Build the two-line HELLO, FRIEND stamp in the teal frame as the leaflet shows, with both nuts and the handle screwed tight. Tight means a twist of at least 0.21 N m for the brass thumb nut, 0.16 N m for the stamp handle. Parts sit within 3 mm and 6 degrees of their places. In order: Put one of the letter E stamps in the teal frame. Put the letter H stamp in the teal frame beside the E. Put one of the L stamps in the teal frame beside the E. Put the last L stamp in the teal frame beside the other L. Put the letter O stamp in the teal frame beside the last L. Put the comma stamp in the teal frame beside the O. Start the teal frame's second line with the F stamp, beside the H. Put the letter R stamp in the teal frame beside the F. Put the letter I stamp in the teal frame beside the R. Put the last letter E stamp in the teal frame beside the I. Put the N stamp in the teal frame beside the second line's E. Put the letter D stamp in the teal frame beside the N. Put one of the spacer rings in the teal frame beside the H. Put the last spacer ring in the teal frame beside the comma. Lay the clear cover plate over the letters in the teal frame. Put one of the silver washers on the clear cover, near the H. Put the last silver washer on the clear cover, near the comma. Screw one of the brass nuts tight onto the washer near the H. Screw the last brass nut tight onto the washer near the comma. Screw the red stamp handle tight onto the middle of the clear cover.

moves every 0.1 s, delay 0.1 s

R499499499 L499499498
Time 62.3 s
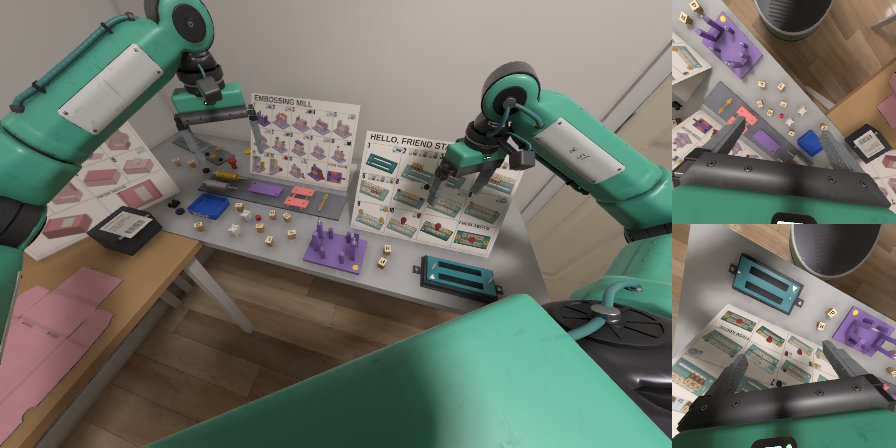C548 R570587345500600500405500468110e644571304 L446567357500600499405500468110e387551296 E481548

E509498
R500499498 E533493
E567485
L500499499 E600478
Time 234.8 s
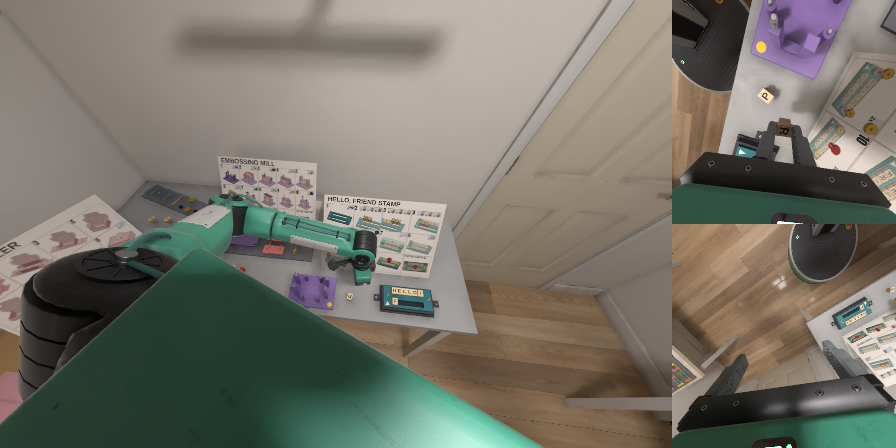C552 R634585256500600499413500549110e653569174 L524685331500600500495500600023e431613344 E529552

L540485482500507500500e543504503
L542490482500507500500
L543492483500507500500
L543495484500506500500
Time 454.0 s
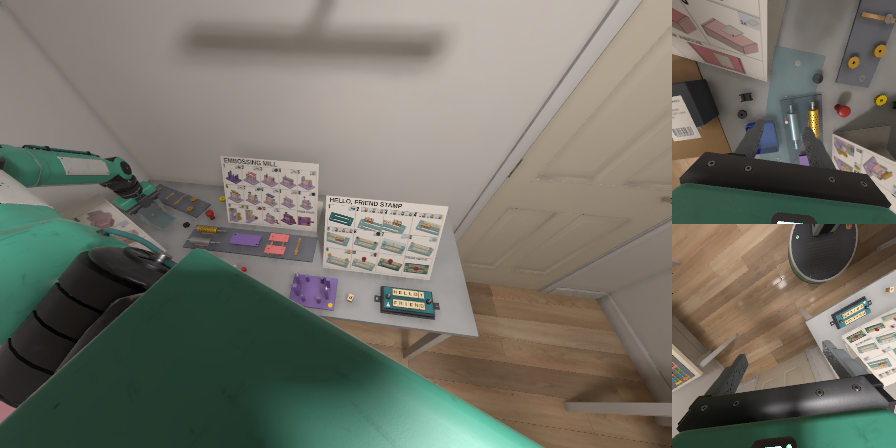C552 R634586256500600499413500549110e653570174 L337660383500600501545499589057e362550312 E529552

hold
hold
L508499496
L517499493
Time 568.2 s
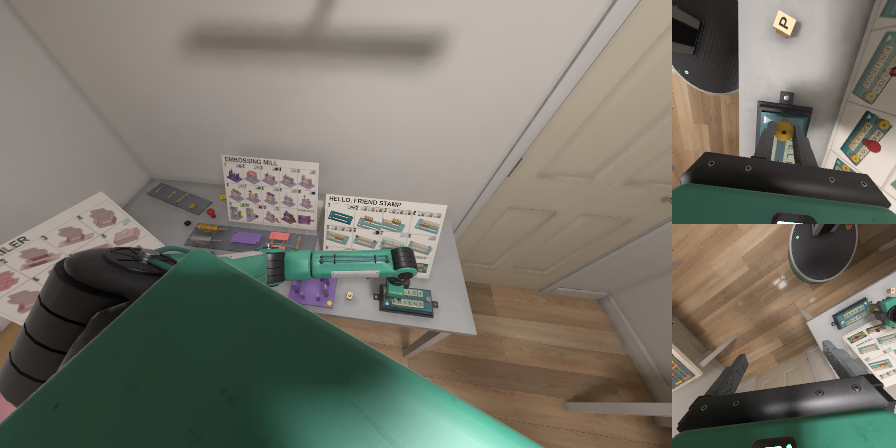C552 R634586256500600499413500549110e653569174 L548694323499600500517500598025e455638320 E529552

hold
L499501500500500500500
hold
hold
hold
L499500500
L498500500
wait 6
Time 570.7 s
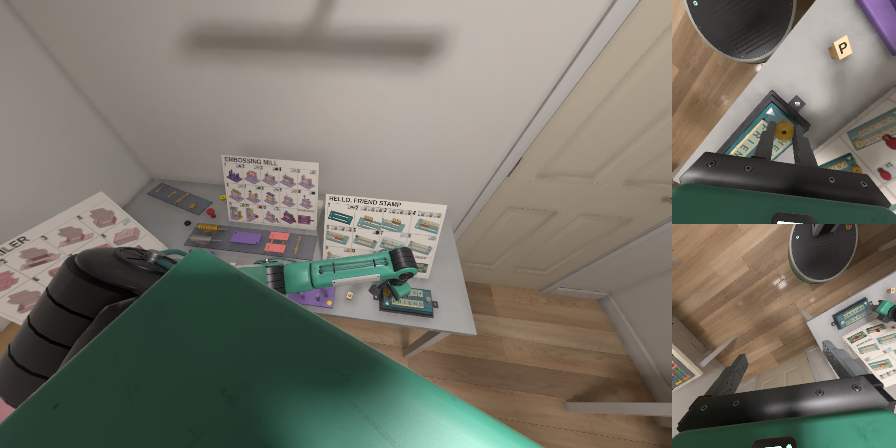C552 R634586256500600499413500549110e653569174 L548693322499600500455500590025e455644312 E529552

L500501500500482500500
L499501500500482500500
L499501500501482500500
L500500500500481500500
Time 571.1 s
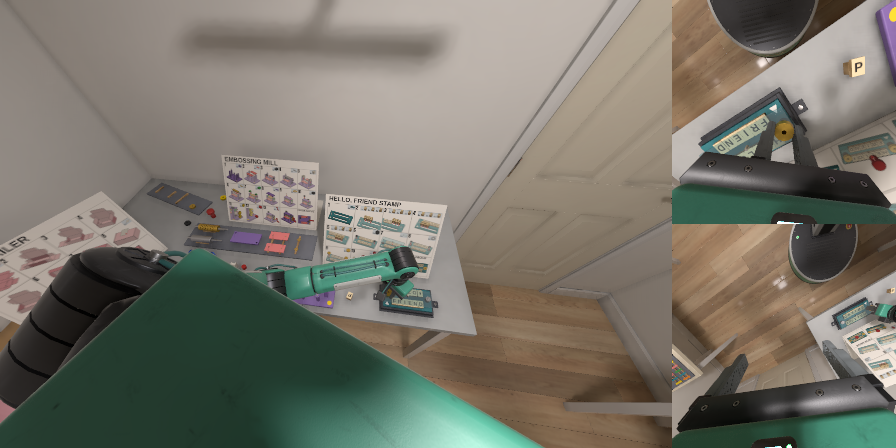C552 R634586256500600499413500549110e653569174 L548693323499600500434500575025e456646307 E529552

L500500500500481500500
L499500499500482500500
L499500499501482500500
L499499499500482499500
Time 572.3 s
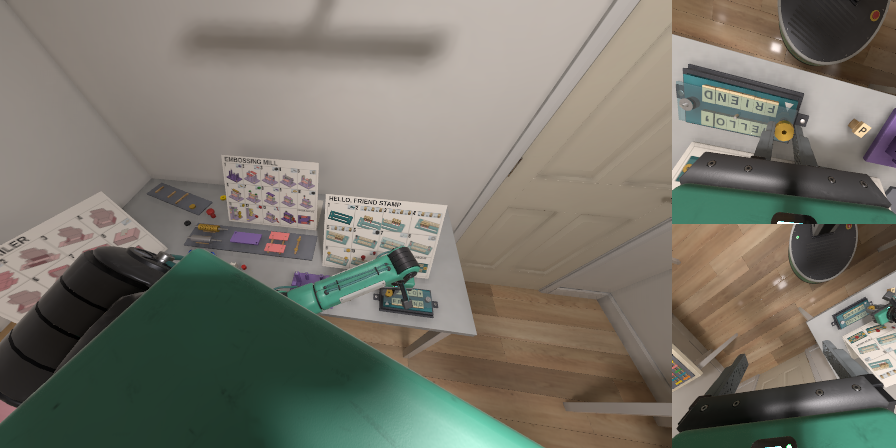C552 R634586256500600499413500549110e652569174 L548694323499600500400499504025e461651293 E529552

L499498499500483500500
L499499499500483499500
L499499499500482499500
L499499499500482500500
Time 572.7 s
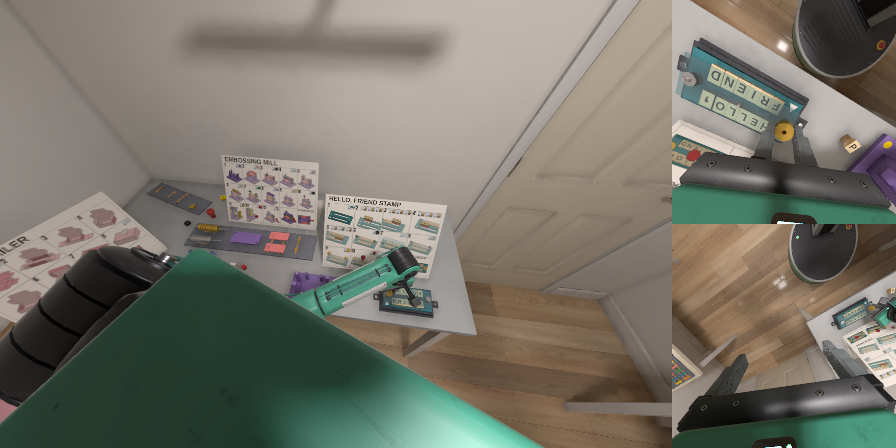C552 R634586256500600499413500549110e652569174 L548694323500600500402500478025e463652288 E529552

L499499499500482500500
L499499499500482500500
L499499499500482500500
L500499499500482500500e507500492
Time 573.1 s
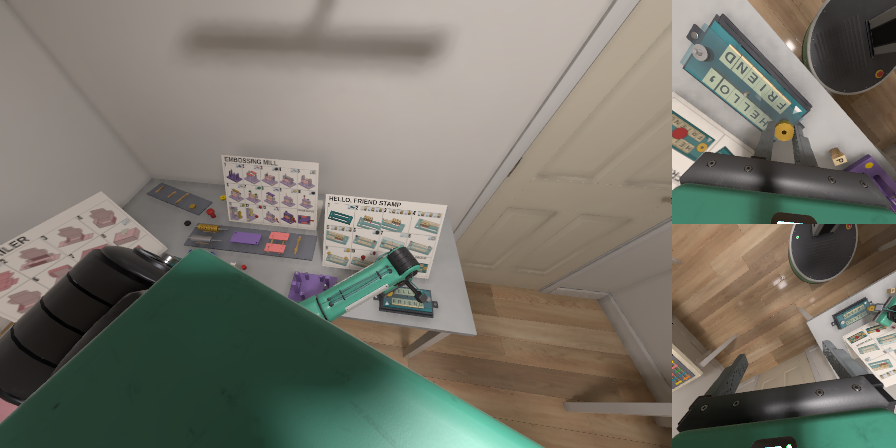C552 R634586256500600499413500549110e652569174 L548694323499600499412499453025e465653282 E529552

L500499499500482500500
L500499498500482499500
L499499498500482499500
L499499499500483500500
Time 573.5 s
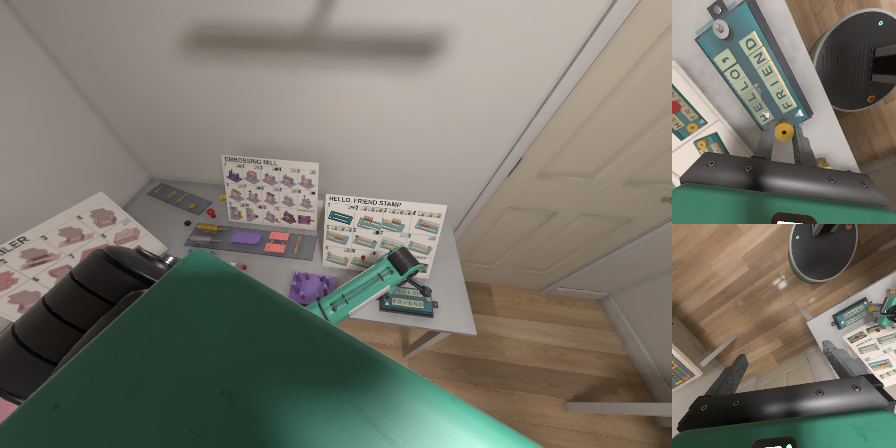C552 R634587256500600499413500549110e652569174 L548694323500600500428499431025e468653277 E529552

L500499499500483500500
L500499500500484500500
L500499500500488499500
L499500500500491499500
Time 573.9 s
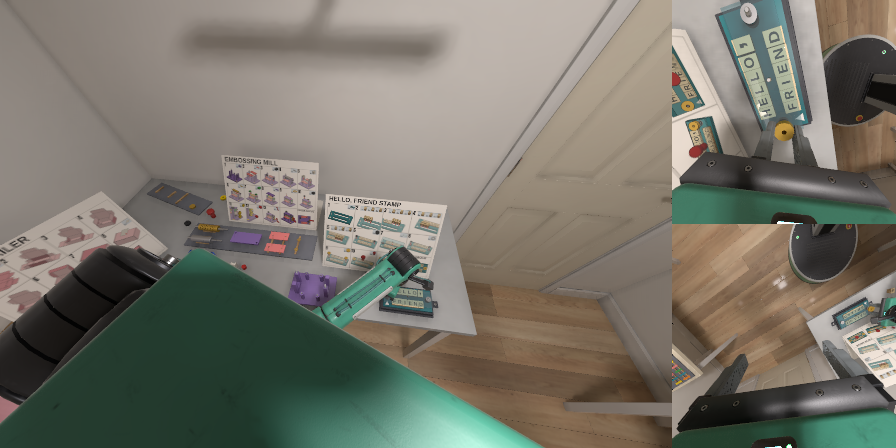C552 R634587256500600499413500549110e653569174 L548694323499600499446499416025e471653273 E529552

hold
L499499499500498500500
hold
hold
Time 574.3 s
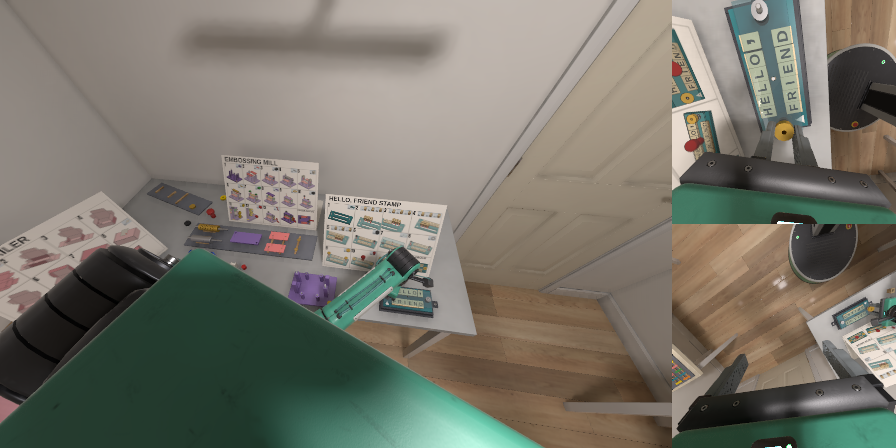C552 R634587256500600499413500549110e652570174 L548694323499600499452499412025e472653271 E529552

hold
L500499500
L500500500
L500501499
L501501499
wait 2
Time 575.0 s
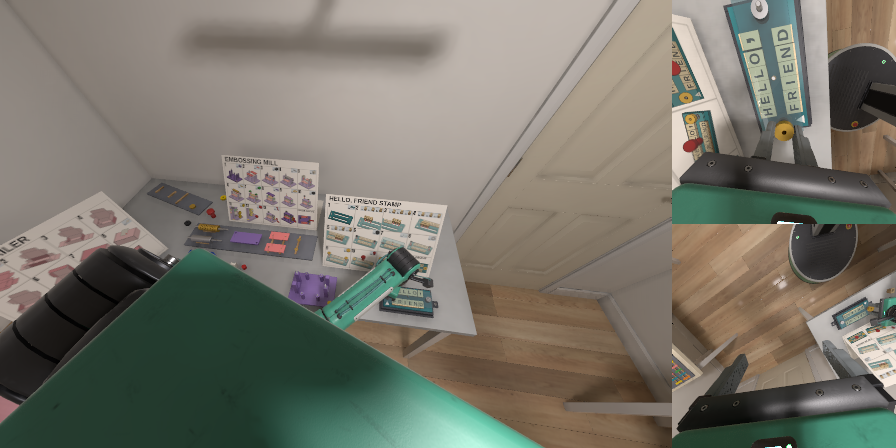C552 R634586256500600499413500549110e653570174 L548695323499600499452499412025e472653271 E529552

hold
L501499499500504499500
L501498499500508499500
L500498499500513499500
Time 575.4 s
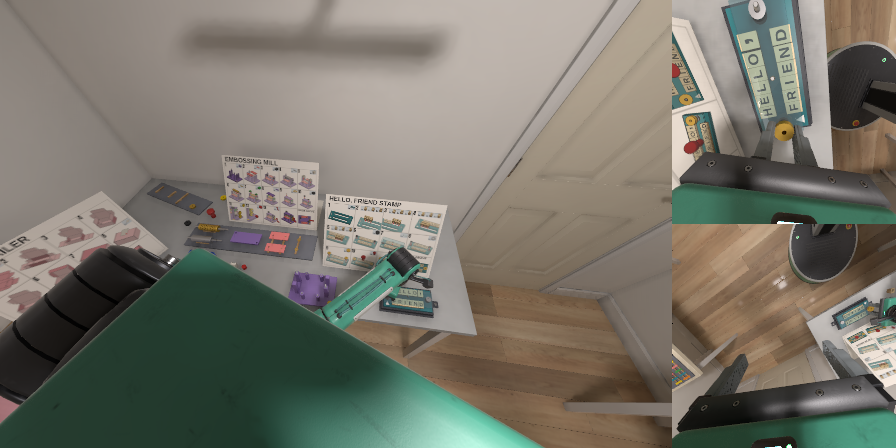C552 R634586256500600499413500549110e653569174 L548695323499600500449499414025e472653271 E529552

L500498499500517499500e493500514
L500498499500519500500e493500516
L500498499500519499500e494499514
L500498499499518499500e494499513
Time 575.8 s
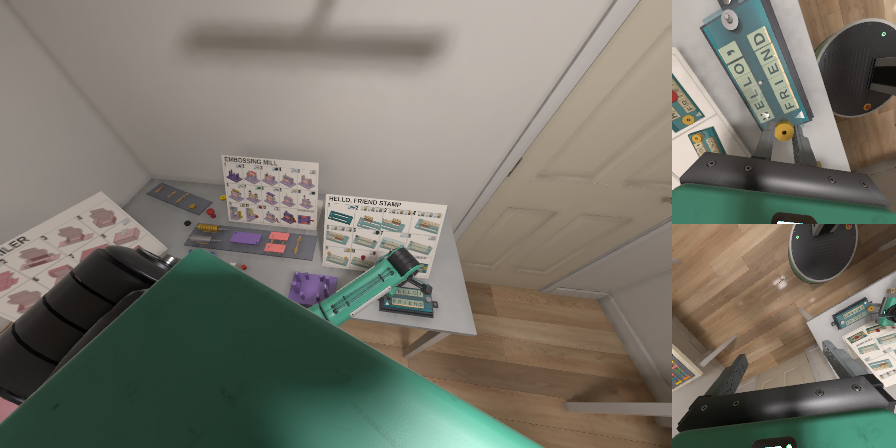C552 R634586256500600499413500549110e653569174 L548695323499600500430499429025e469653275 E529552

L500498498500518500500
L500498498500518500500
L500498498499519499500
L500499498499519499500
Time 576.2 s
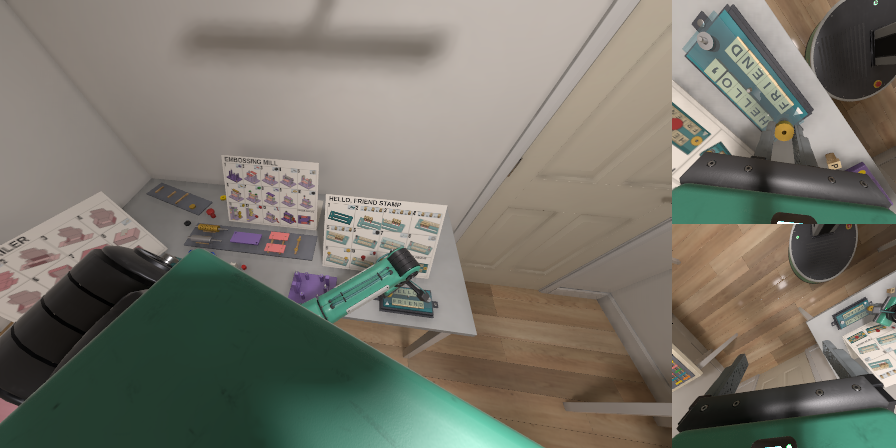C552 R634587256500600499413500549110e653569173 L548695323499600500414499449025e466653280 E529552

L500499498500518500500
L500498498500518500500
L499498498499519500500
L499499498499519500500
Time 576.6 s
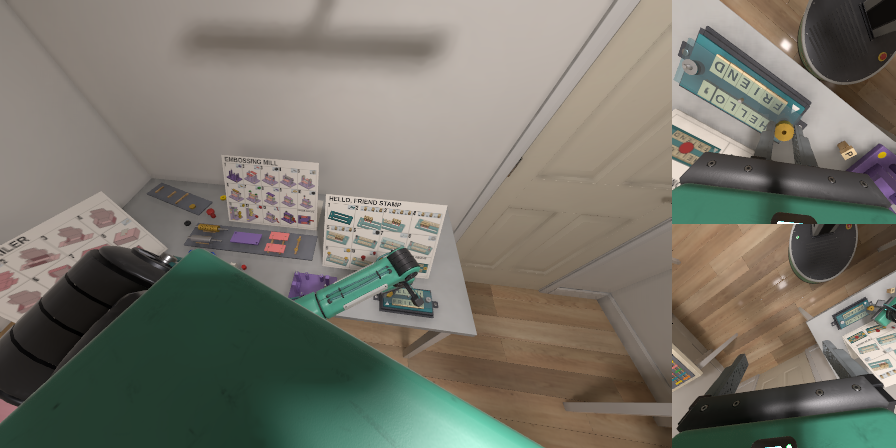C552 R634587256500600499413500549110e652569173 L548695323499600500403499477025e463652286 E529552

L499499498499518500500
L499499498499518500500
L499499498500518500500
L499499498500519500500e496496516
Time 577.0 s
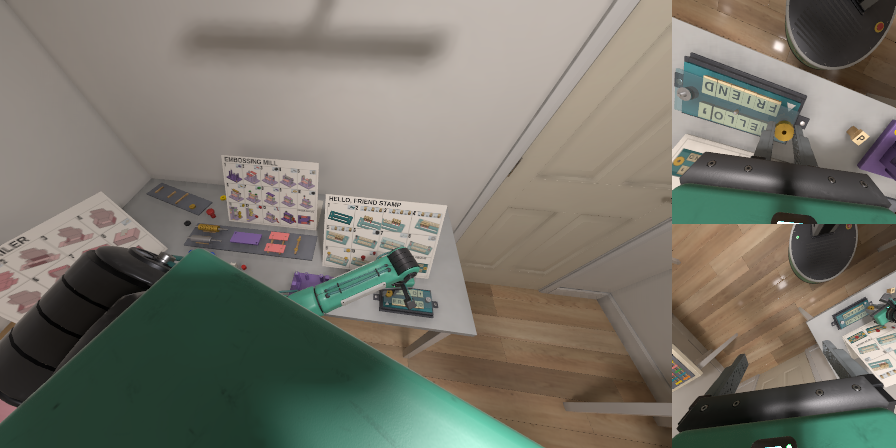C552 R634587256500600499413500549110e652569173 L548695323499600500400499503025e461651291 E529552

L499499498499519500500
L499499498499518500500
L499499499499518500500
L499499499499519500500
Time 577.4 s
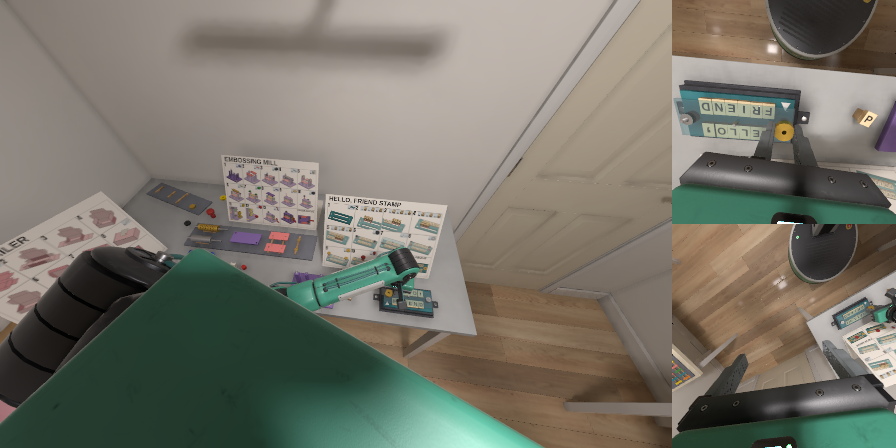C552 R634586256500600499413500549110e652569173 L548695323499600500404499526025e459650296 E529552

L499499499500519500500
L498498499500518500500
L498498499500518500500
L498499498499518500500
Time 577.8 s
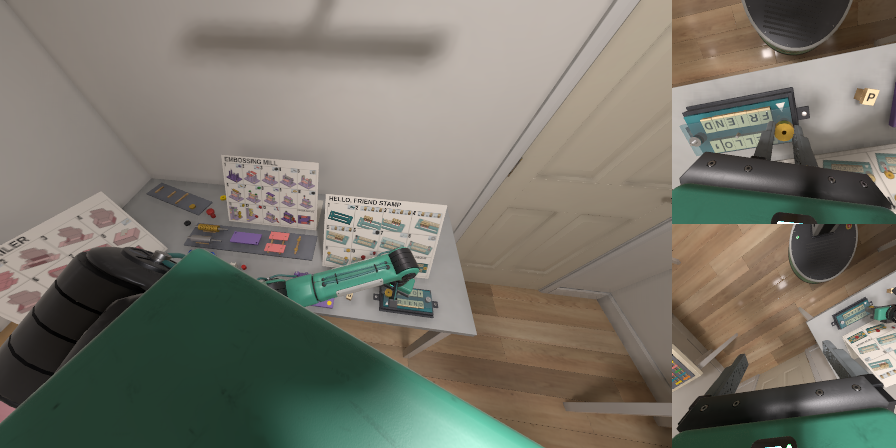C552 R634587256500600499413500549110e652569173 L548695323499600500414499551025e458649300 E529552

L498499498499518500500
L498499498500518500500
L498499498500518500500
L498499498499518500500
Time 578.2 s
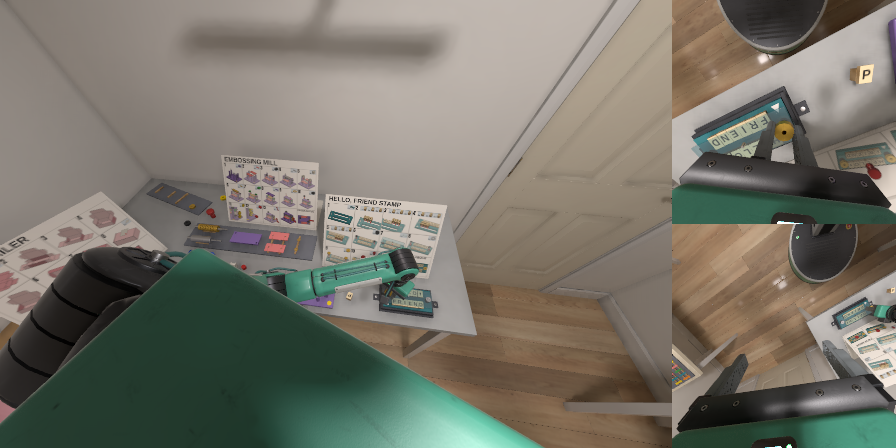C552 R634586256500600499413500549110e652569173 L548695322499600500431499572025e457647305 E529552

L498499499499518500500
L498499499499518500500
L498499499500518500500
L498499499500518500500
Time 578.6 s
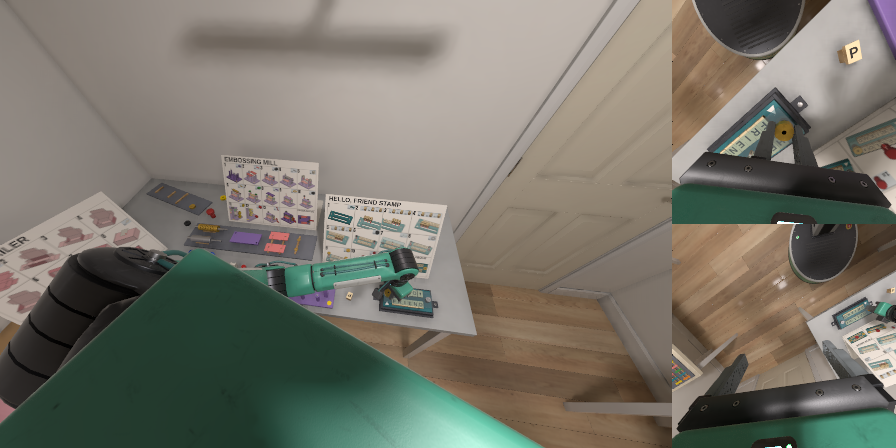C552 R634586256500600499413500549110e652569173 L548695322499600500452500588025e456645309 E529552

L498499499499518500500
L497499499499518500500
L497499499500518500500
L498499499500518500500
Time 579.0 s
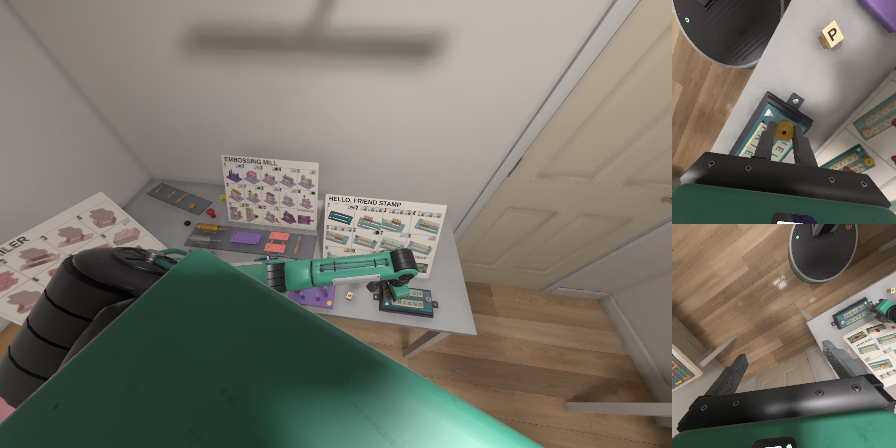C552 R634587256500600499413500549110e652569173 L548695322499600500477500597025e455642313 E529552

L498499500499518500500
L497499500499517500500
L497499500500516500500
L497499500500513500500
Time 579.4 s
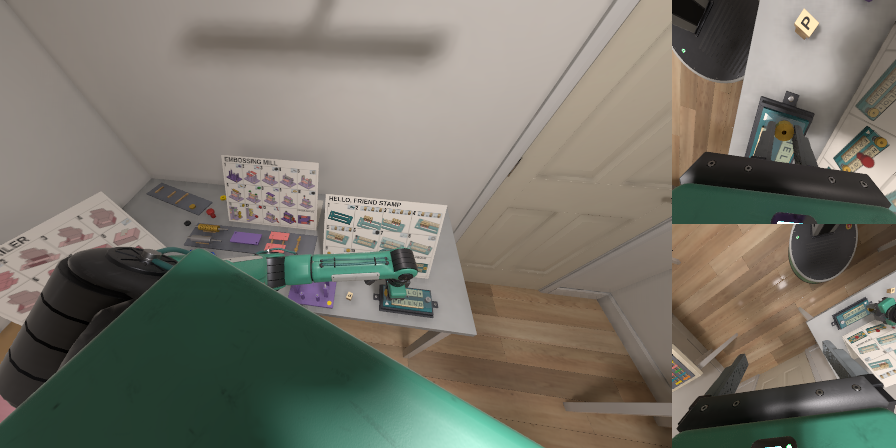C552 R634587256500600499413500549110e652569173 L548695322500600500502500600025e455640317 E529552

L497499500500510500500e501494508
hold
hold
hold
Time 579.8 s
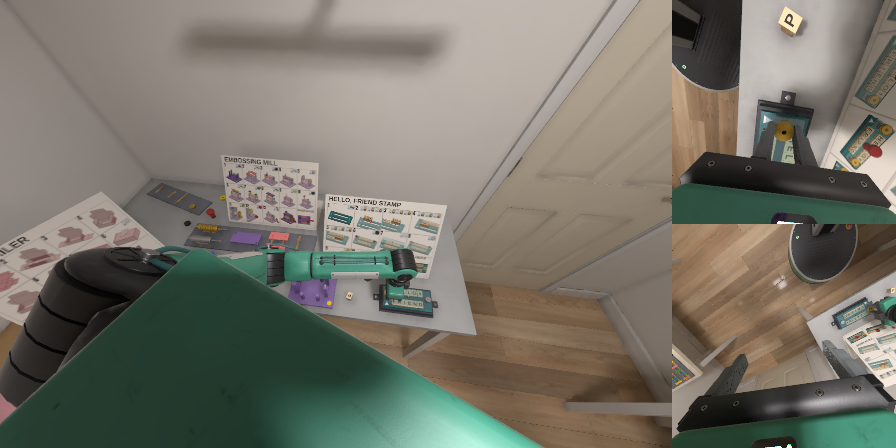C552 R634587256500600499413500549110e652569173 L548695322500600500514500599025e455638320 E529552

hold
hold
L498499500
hold
L499499500
L499500500
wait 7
L499501500500504500500
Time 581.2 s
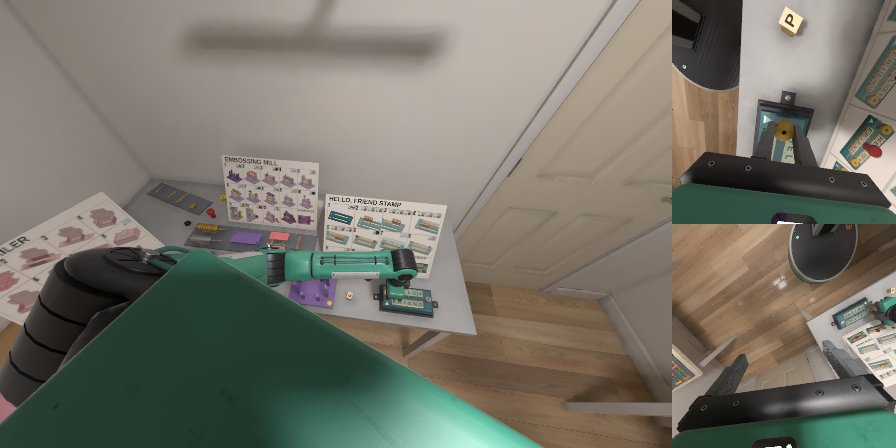C552 R634587256500600499413500549110e653569173 L548695322500600500514500599025e455638320 E529552

L499501500500508500500
L499501500500513500500
L499500500500517500500
L499500500500518500500
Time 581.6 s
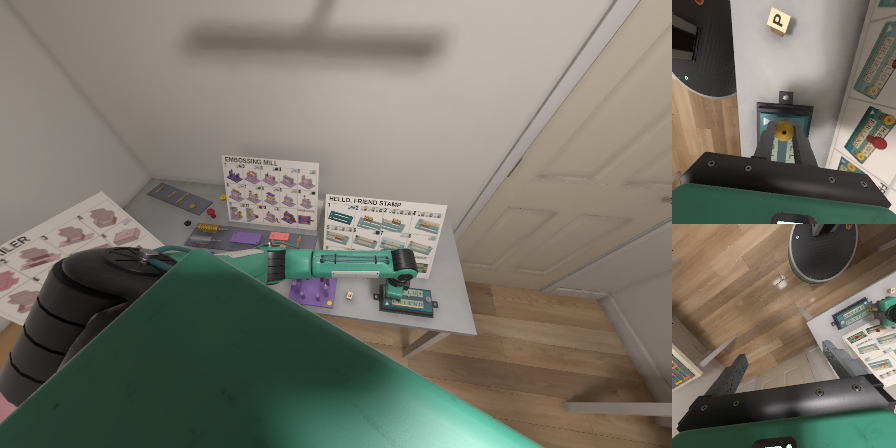C552 R634587256500600499413500549110e653569174 L549695322500600500528500596025e455637322 E529552

L499500499500518500500
L499500499500518500500
L499500499499519500500
L499500499499519500500
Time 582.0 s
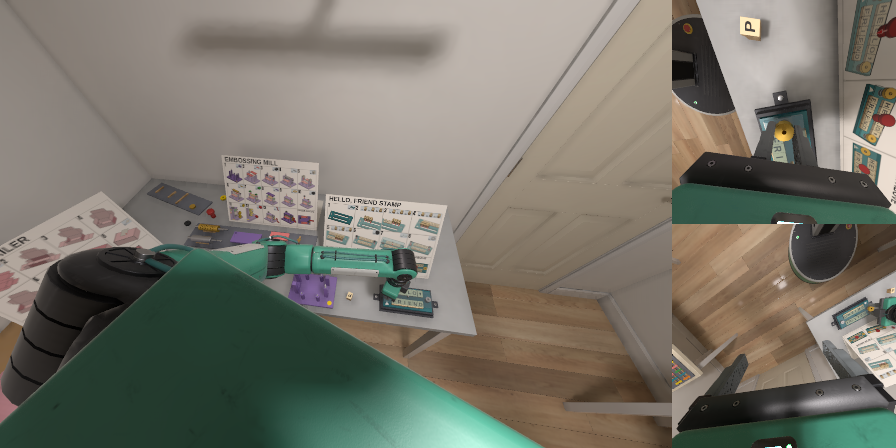C552 R634587256500600499413500549110e653569173 L548695322500600500552500585025e455635325 E529552

L499500500500518500500
L500500499500518500500
L500500499500518500500
L499500499500518500500
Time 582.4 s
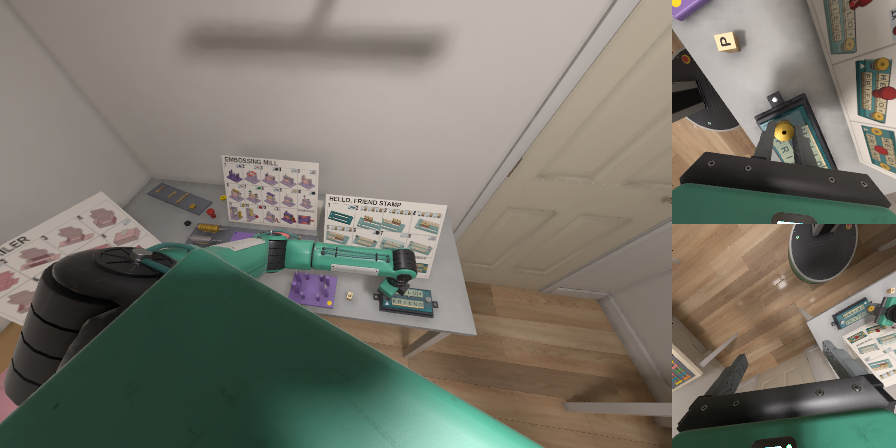C552 R634587256500600499413500549110e653569173 L549695322500600500573500568025e456632328 E529552

L499499499500519500500
L499499499500519500500
L499499499500518500500
L498499499500518500500
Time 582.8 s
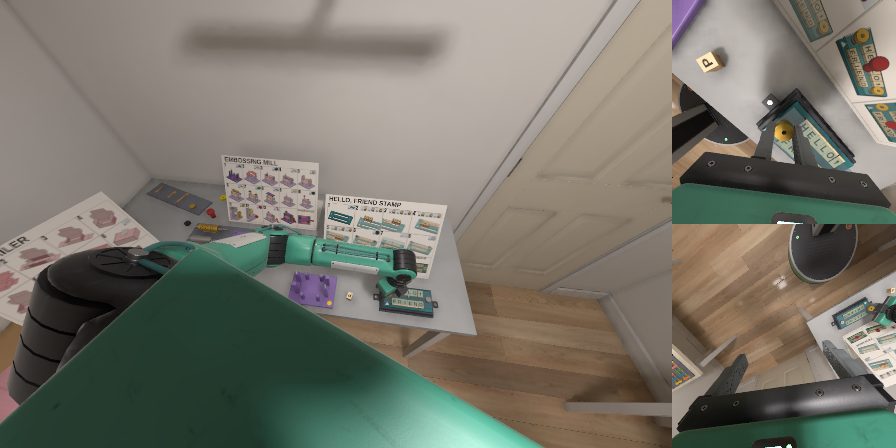C552 R634587256500600499413500549110e652569173 L548695322500600500589500546025e456629331 E529552

L498499499500518500500
L498500499499517500500
L498500499499516500500
L498500499500513500500
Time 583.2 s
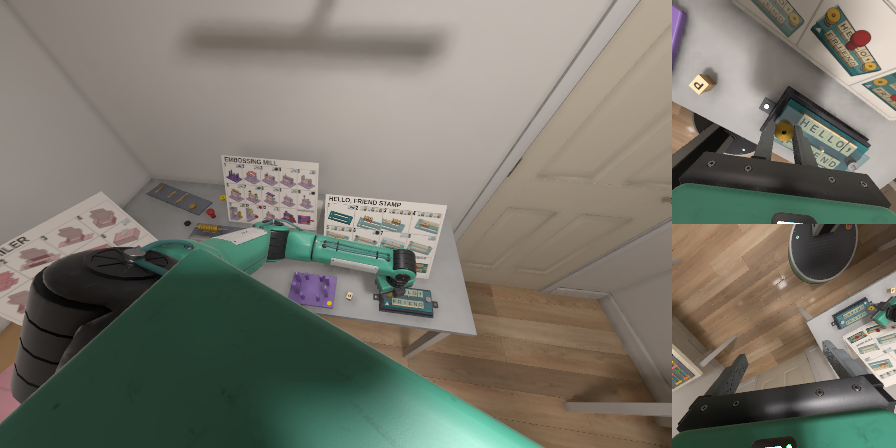C552 R634587256500600499413500549110e652569173 L548695322500600500598500522025e456627333 E529552

L498500499500509500500
L498500499500505500500
hold
hold
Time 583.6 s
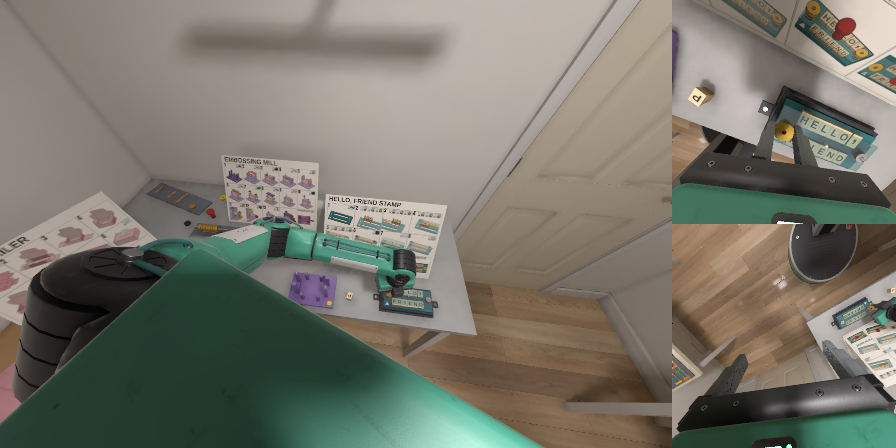C552 R634587256500600499413500549110e652569173 L548695322500600500599500510025e457625335 E529552

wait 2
L498500499500504500500
L497500499500508500500
L497500499500512500500
L497500499500516500500
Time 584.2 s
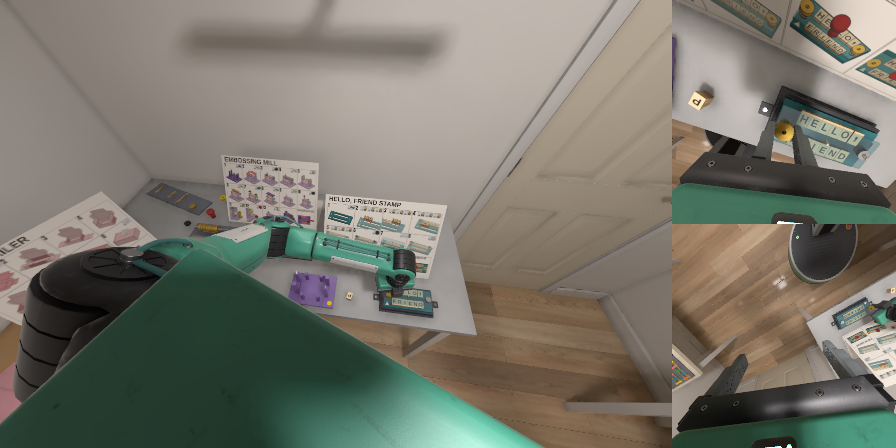C552 R634587256500600499413500549110e652569173 L548695322500600500600500502025e457624336 E529552

L497500499500518500500
L497500499500518500500
L498500499500519500500
L498500499500519500500
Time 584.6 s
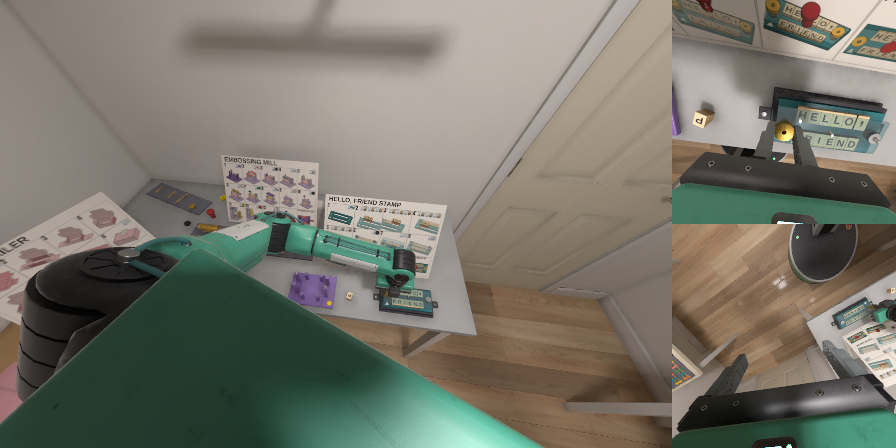C552 R634587256500600499413500549110e652569173 L548695322500600500598500480025e457622338 E529552

L497500499499518500500
L497500499500518500500
L497500499500519500500
L498501499500519500500
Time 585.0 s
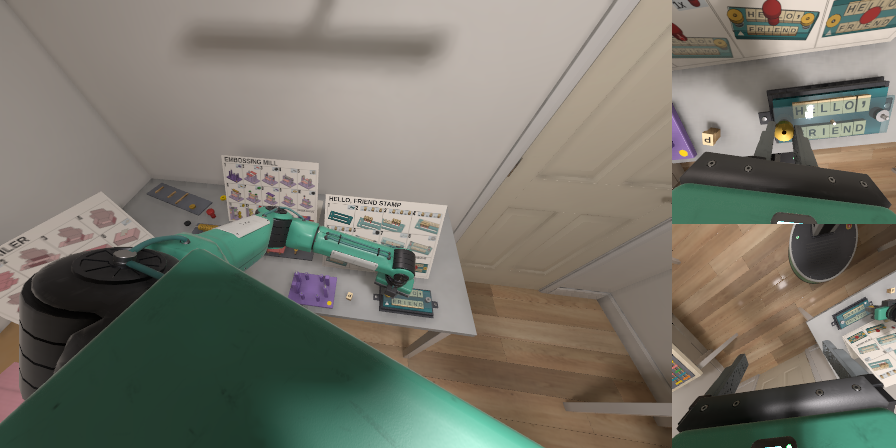C552 R634587256500600499413500549110e652569173 L547695322500600500589500454025e458620340 E529552

L498501499500518500500
L498501499500518500500
L498501499500518500500
L497500499500519500500
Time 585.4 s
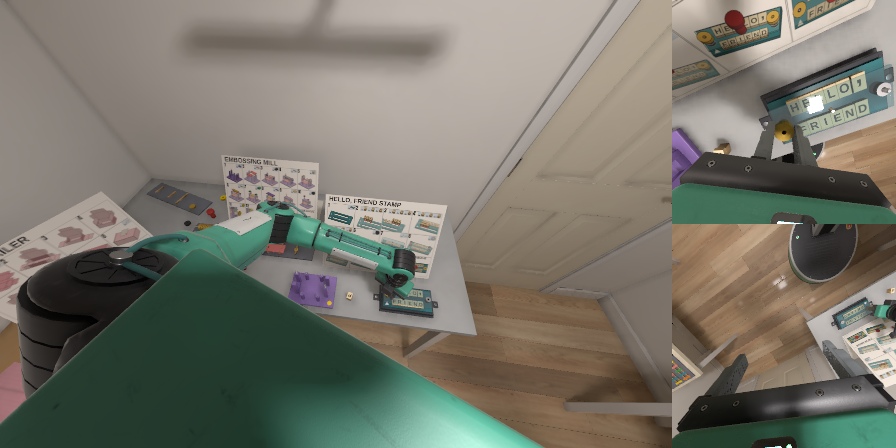C552 R634587256500600499413500549110e652569173 L548695322500600500573500432025e460617342 E529552

L497500499500519500500
L498501499500518500500
L498501499500517500500
L498501499500517500500
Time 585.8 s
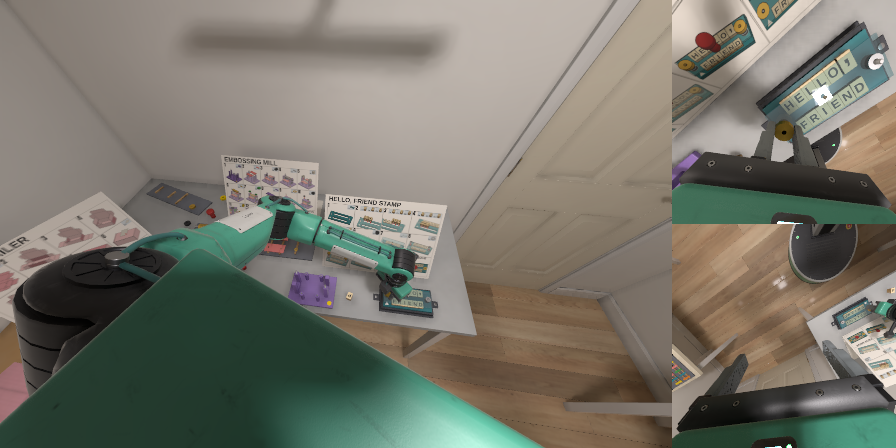C552 R634587256500600499413500549110e652569173 L547695322500600500552500415025e460614344 E529552

L498501499500514500500
L498501499500509500500
L498501499500505500500
hold
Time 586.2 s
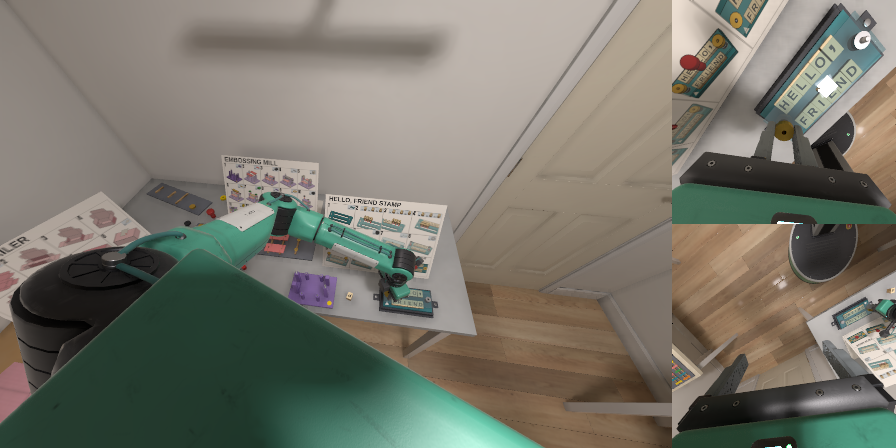C552 R634587256500600499413500549110e652569173 L547695322500600500534500406025e461612345 E529552

hold
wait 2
L498501499500500500514
L498501499500500500510
hold
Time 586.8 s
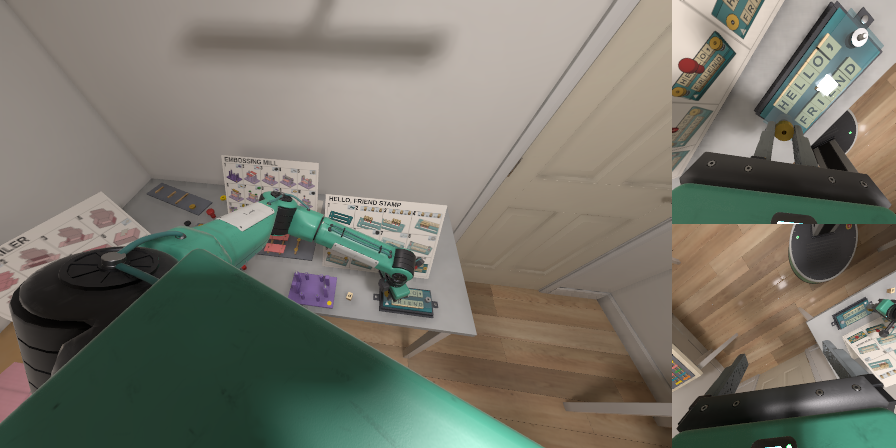C552 R634587256500600499413500549110e652569173 L547695322500600500532500405030e462612345 E529552

L499499500500499500500
hold
hold
hold
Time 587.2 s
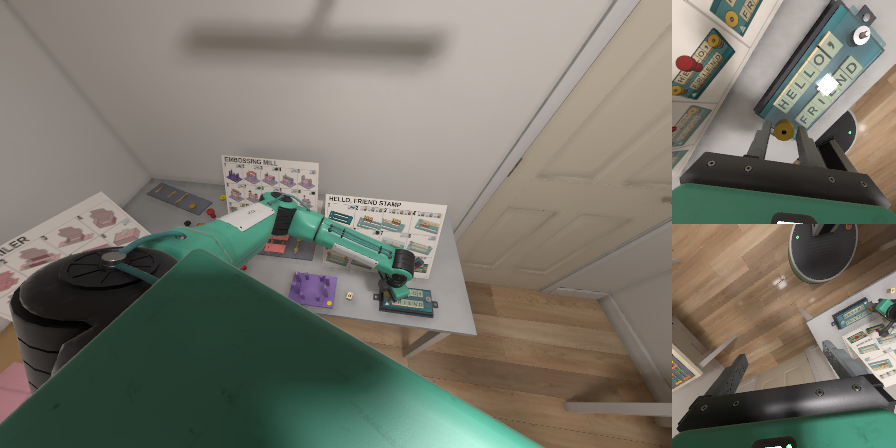C552 R634587256500600499413500549110e652569173 L547695322500600500533500405035e462612345 E529552

hold
L500499500
L501499500
L501499501500495500500
L500499500500484500500
L499499499500471500500
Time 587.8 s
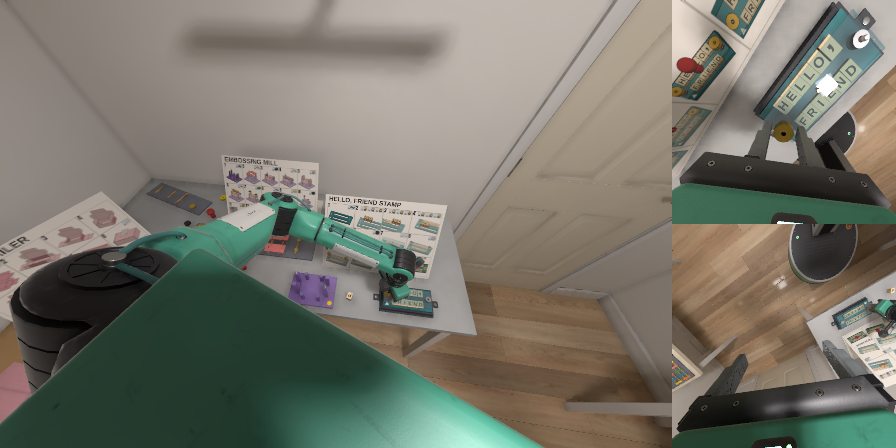C552 R634587256500600499413500549110e652569173 L548695322500600500535500406035e462612345 E529552

L498499499500459500500
L498499500500451500500
L498500500500449500500
L498500499501448500500
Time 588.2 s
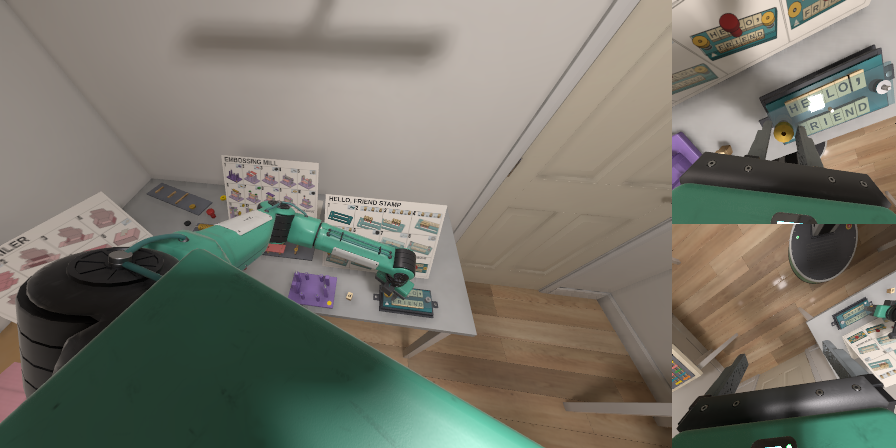C552 R634587256500600499413500549110e652569173 L548695322500600499579500439035e460618341 E529552

L498500499501448500500
L499499499500448500500
L499499500500449500500
L499499500501449500500
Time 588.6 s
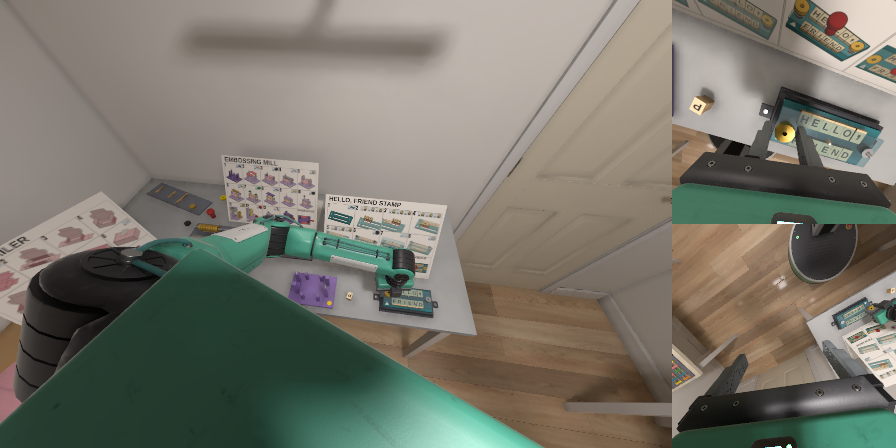C552 R634587256500600499413500549110e652569173 L548695322500600500599500511035e456626335 E529552

L499499499501448500500
L499499498500448500500
L499499499500448500500
L499500500500448500500
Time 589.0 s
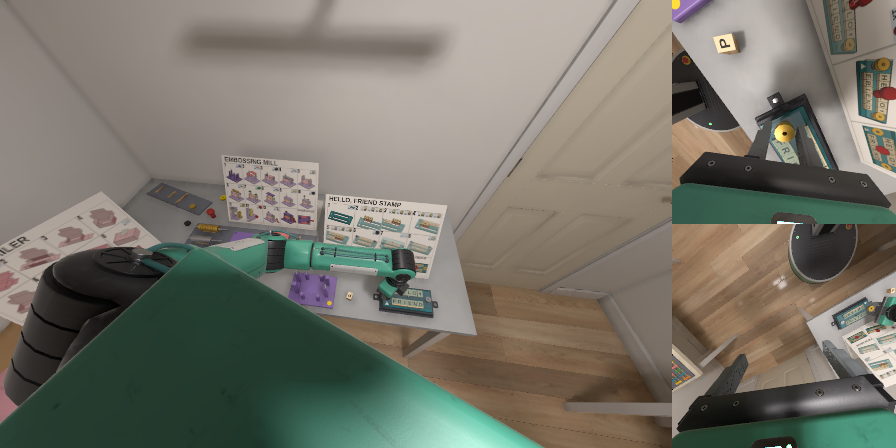C552 R634587256500600499413500549110e652569173 L548695322500600500564500576035e455633327 E529552

L499500500500449500500
L500499500501449500500e503515479
L499499500501448501500
L499499499500448500500
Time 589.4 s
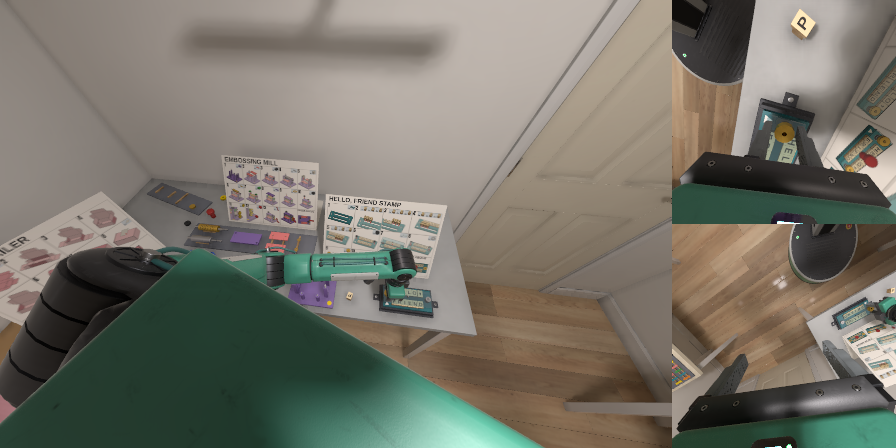C552 R634587256500600499413500549110e652569173 L548695322500600500494500600035e455640317 E529552

L499500499500449500500
L499500499501449500500
L499500500501448500500
L499500500500448500500
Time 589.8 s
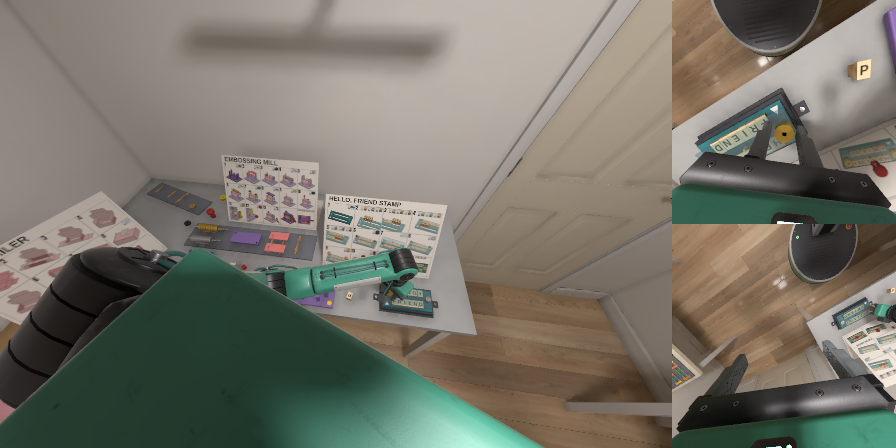C552 R634586256500600499413500549110e652569174 L548695322499600500427500568035e457647305 E529552

L499499500500449500500
L499499500501455500500
L499499499501464500500e509504480
L498499499500477500500
